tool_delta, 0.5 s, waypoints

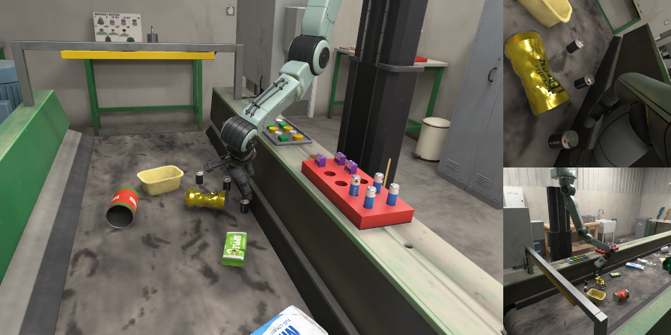R 5 512 967, 33 94 10, -30 0 95, 23, tips 19 27 149, 20 85 150, 8 52 89, -13 48 79. Base. Camera 590, 2 41 91, 100 -5 0

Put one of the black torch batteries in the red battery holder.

R501500503500500500499t500500500i500500500m500500500r500500500 B500500500
